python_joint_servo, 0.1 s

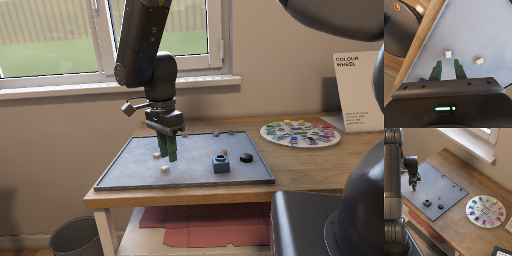R joints -59 52 92 -1 36 -85, 363 378 53, 1 -1 -100, 57 82 -1, 30. Torso joints 473. Base. Camera -145 159 312, 91 27 -32, 26 -96 -7
arm.servo_j([-1.035, 0.907, 1.608, -0.021, 0.631, -1.478])
arm.gripper.move(0.030)
torso.move(0.473)
base.move(0.000, 0.000, 0.000)

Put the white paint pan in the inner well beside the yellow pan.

arm.servo_j([-1.059, 0.921, 1.609, -0.005, 0.610, -1.519])
